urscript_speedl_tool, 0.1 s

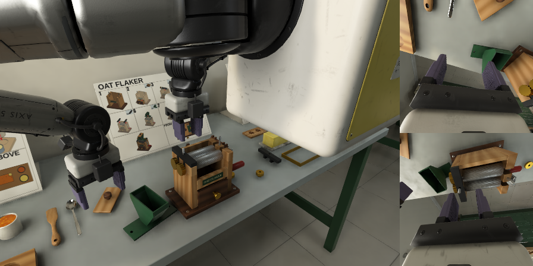R -32 279 555, 0 100 0, 83 0 56, 38. L -223 362 428, 0 100 0, 69 0 72, 75. Base. Camera 1349, 0 45 89, 100 1 0

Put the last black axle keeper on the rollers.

speedl(in_tool([0.000, 0.000, 0.000, 0.00, 0.00, 0.00]), a=5) # right
rq_move(164) # right
speedl(in_tool([0.000, 0.000, 0.000, 0.00, 0.00, 0.00]), a=5) # left
rq_move(50) # left
set_base([0.000, 0.000, 0.00])
